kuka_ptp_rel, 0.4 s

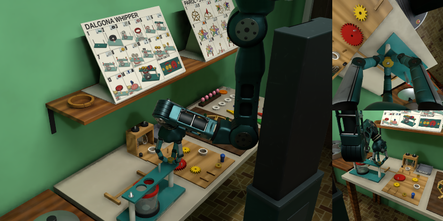R joints -38 -10 118 -42 -111 -94, 296 83 942, 0 0 -100, -45 89 0, 22, tips 0 -18 152, 16 9 152, -19 11 152. Torso joints 832. Base. Camera -524 797 1698, 68 -57 -45, -64 -77 0

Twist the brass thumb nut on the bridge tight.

PTP_REL {A1 -0.13, A2 -0.14, A3 0.35, A4 -0.11, A5 -0.38, A6 0.12}
GRIP(26.1)
SET_thumb({thumb_x 0.0, thumb_y -8.8, thumb_z 3.1})
SET_index({index_x 12.3, index_y 6.7, index_z 6.1})
SET_middle({middle_x -13.0, middle_y 8.3, middle_z 5.5})
